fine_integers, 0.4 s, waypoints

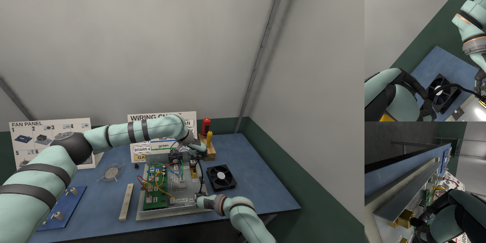R 387 -66 74, 75 9 -65, -13 99 -1, 1, tips 10 30 103, 14 50 104, 5 38 53. L 453 -51 224, 0 0 -100, -13 99 0, 0, tips 15 -32 91, 16 -46 91, 5 -37 53. Base. Camera 121 3 644, 82 3 -56, 3 -100 0
38657,-6641,7370,-1553,22738,577,145,999,2966,10315,1444,4970,10406,532,3772,5293,45306,-5145,22399,2048,-31316,-36,0,1468,-3191,9058,1563,-4576,9149,549,-3747,5280,0,0,0

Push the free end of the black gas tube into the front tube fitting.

37587,-6863,8289,-1553,22742,569,429,1036,2704,10341,1272,5137,10424,526,3724,5362,45397,-5539,22515,2046,-31312,-33,359,1475,-2488,9052,1471,-5399,9151,548,-3644,6015,1,1,-3
